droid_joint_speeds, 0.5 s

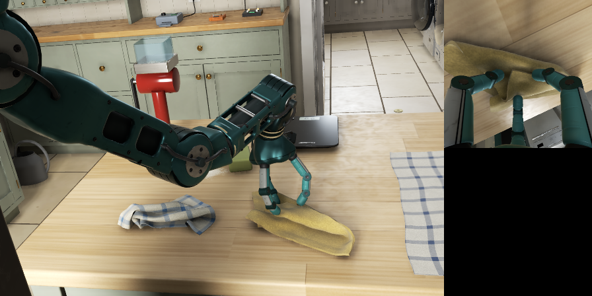R joints 31 42 59 21 -93 114, 522 -267 911, -24 -19 -95, -75 -59 30, 53, tips 0 -35 152, 30 17 153, -30 17 153. Torso joints 731. Camera -380 -378 1466, 88 23 -41, 20 -97 -11

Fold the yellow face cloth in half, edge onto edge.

[0.02, -0.01, 0.00, 0.00, 0.00, -0.02, 0.75, 0.000, 0.015, -0.002, -0.017, -0.010, 0.000, 0.015, -0.008, 0.001, 0.000]
